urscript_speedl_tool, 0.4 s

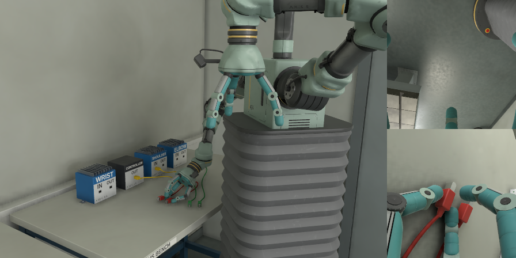R -93 606 1399, -60 56 -57, -80 -42 43, 24, tips 0 -20 146, 17 10 147, -18 10 146. L 98 143 751, 0 100 0, -19 0 98, 142, tips 0 82 147, 71 -41 147, -71 -41 147. Base. Camera 627, 0 22 98, 100 -1 0

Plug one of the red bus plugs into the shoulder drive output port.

speedl(in_tool([0.000, -0.001, 0.001, 0.00, 0.00, 0.00]), a=5) # right
rq_move(226) # right
set_thumb([0.000, 0.012, -0.001]) # right
set_index([-0.010, -0.008, 0.000]) # right
set_middle([0.010, -0.005, 0.000]) # right
speedl(in_tool([0.000, 0.000, 0.000, 0.00, 0.00, 0.00]), a=5) # left
rq_move(0) # left
set_thumb([0.000, 0.000, 0.000]) # left
set_index([0.000, 0.000, 0.000]) # left
set_middle([0.000, 0.000, 0.000]) # left
set_base([0.000, 0.000, 0.000])
